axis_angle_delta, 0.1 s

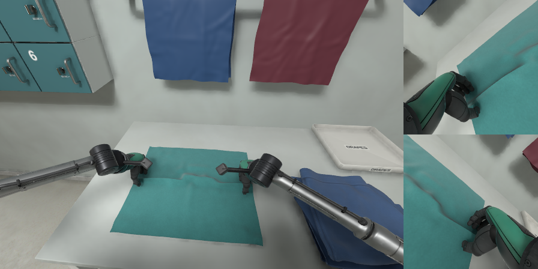R 532 -94 15, 1 0 -100, 100 2 1, 38, tips 14 19 124, 21 72 125, 4 72 125, -13 72 122, -28 74 109. L 531 278 15, 1 0 -100, -100 -1 -1, 39, tips 15 -18 124, 21 -71 125, 4 -72 125, -13 -72 122, -27 -74 109. Base. Head 6 31. Camera 133 9 531, 79 8 -61, 10 -100 -1

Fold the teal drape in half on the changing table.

right position: 0.1 0.0 -0.4; rotation: -0.96 -0.04 -0.26 0.1; gripper: 1.9; thumb: 0.3 2.1 -0.5; index: 0.0 -0.9 -0.2; middle: 0.0 -0.4 -0.1; ring: 0.0 -0.4 0.0; little: 0.0 -0.4 0.0
left position: 0.1 0.0 -0.4; gripper: 3.4; thumb: 0.0 -0.3 0.0; index: 0.0 0.3 0.0; middle: 0.0 0.3 0.0; ring: 0.0 0.2 0.0; little: 0.0 0.2 0.0
base: 0.0 0.0 0.0
